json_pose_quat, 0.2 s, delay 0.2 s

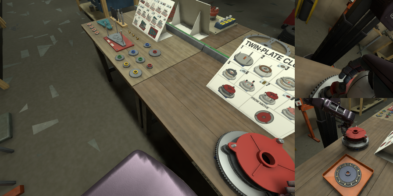R 396 -251 975, -1 1 -100, -85 53 1, 28, tips 13 19 104, 20 60 105, 5 60 105, -8 34 56, -18 33 50. Base. Head 50 55. Camera 98 53 1431, 37 44 -82, 77 -64 0
{"arm": {"position": [0.396, -0.251, 0.975], "rotation": [0.002, 0.484, -0.875, -0.005], "gripper": 0.028, "thumb": [0.013, 0.019, 0.104], "index": [0.020, 0.060, 0.105], "middle": [0.005, 0.060, 0.105], "ring": [-0.008, 0.034, 0.056], "little": [-0.018, 0.033, 0.050]}, "base": [0.000, 0.000, 0.000], "head": [0.872, 0.958]}

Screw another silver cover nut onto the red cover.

{"arm": {"position": [0.396, -0.252, 0.975], "rotation": [0.004, 0.483, -0.876, -0.003], "gripper": 0.011, "thumb": [0.013, 0.029, 0.104], "index": [0.020, 0.050, 0.105], "middle": [0.005, 0.055, 0.105], "little": [-0.017, 0.033, 0.050]}}
